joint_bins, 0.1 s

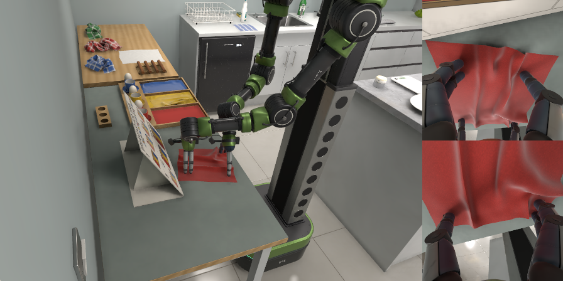R joints -38 -4 91 28 -58 133, 373 64 814, -1 0 -100, -24 -97 0, 126, tips 0 -78 144, 12 77 145, -12 77 145. L joints -16 20 62 40 -84 85, 539 20 816, 0 1 -100, -27 -96 -1, 99, tips 0 58 145, 12 -57 147, -12 -57 146. Torso joints 726. Base. Camera 867 968 1685, -33 -73 -60, -93 36 8

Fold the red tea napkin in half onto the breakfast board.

129 127 128 129 128 126 255 128 127 128 128 129 128 128 129 127 128 128 128 128 129 129 213 128 129 128 128 127 128 128 128 128 128 128 128 128
